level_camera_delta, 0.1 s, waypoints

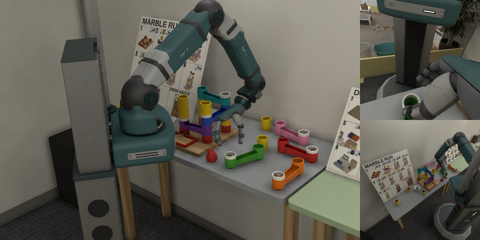R 134 756 1524, 3 84 -53, -100 0 -7, 56, tips 15 12 125, 21 83 126, 4 82 125. Base. Camera 855, -2 40 92, 100 6 0

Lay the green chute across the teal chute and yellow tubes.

R498506492499502500501t500499500i500500500m500500500 B501500500
